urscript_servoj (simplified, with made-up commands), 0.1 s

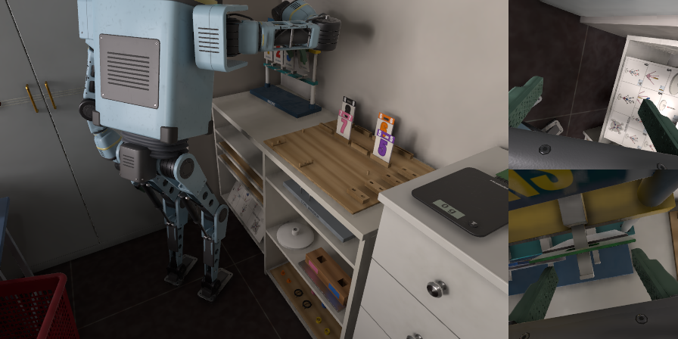R joints 101 49 -81 105 63 -93 83, 552 -290 1033, 37 -20 -91, -49 -87 0, 85. L joints 1 26 -49 45 -136 -22 -115, 132 298 441, 55 -22 -80, 66 -48 58, 110. Torso joints 475. Base. Camera -882 -819 1435, 74 39 -55, 45 -89 -3
right: servoj([1.7707, 0.8496, -1.4187, 1.8243, 1.0954, -1.6146, 1.4518])
right: rq_move(58)
left: servoj([0.0189, 0.4453, -0.8513, 0.7876, -2.3816, -0.3833, -1.9990])
left: rq_move(0)
set_torso([0.475])
set_base([0.000, 0.000, 0.0000])

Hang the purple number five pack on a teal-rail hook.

set_base([0.000, 0.000, 0.0001])
